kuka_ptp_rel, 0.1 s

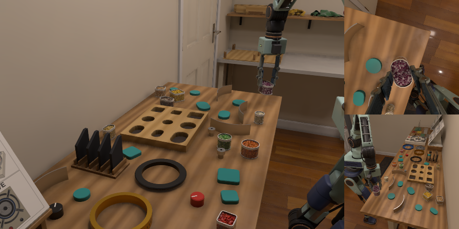R joints 29 28 -29 110 19 46 -2, 308 -364 109, 1 0 -100, -92 -40 -1, 47. Torso joints 406. Base. Camera 386 924 496, 23 -88 -41, -97 -26 0

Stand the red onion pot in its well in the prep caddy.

PTP_REL {A1 -2.26, A2 -1.28, A3 -0.39, A4 0.76, A5 -0.58, A6 0.26, A7 3.06}
GRIP(40.9)
